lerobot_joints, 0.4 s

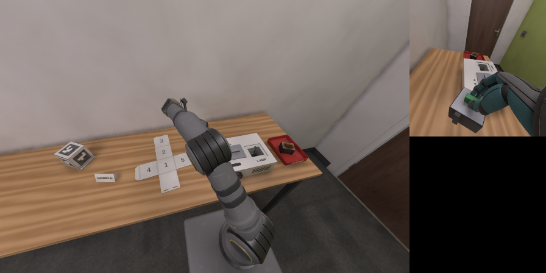R joints -34 33 -21 77 150 -84 -25, 535 26 211, 42 -20 -88, -53 -84 -6, 8, tips 12 28 104, 20 48 105, 6 49 105. Torso joints 571. Base. Camera 18 139 695, 68 -16 -72, -23 -97 0
{"j1.pos": -34.2, "j2.pos": 33.3, "j3.pos": -20.9, "j4.pos": 77.2, "j5.pos": 150.3, "j6.pos": -83.8, "j7.pos": -25.5, "grip.pos": 10, "thumb_x.pos": 12.5, "thumb_y.pos": 28.3, "thumb_z.pos": 104.1, "index_x.pos": 19.8, "index_y.pos": 48.5, "index_z.pos": 105.0, "middle_x.pos": 5.6, "middle_y.pos": 48.7, "middle_z.pos": 104.7, "t1.pos": 571.1, "forward.pos": 0.0, "left.pos": 0.0, "turn_left.pos": 0.0}

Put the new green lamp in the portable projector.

{"j1.pos": -34.3, "j2.pos": 33.3, "j3.pos": -20.8, "j4.pos": 77.2, "j5.pos": 150.3, "j6.pos": -83.8, "j7.pos": -25.5, "grip.pos": 0, "thumb_x.pos": 14.4, "thumb_y.pos": 39.3, "thumb_z.pos": 101.1, "index_x.pos": 19.8, "index_y.pos": 44.4, "index_z.pos": 104.0, "middle_x.pos": 4.6, "middle_y.pos": 43.7, "middle_z.pos": 103.7, "t1.pos": 571.1, "forward.pos": -11.4, "left.pos": -80.8, "turn_left.pos": -0.1}
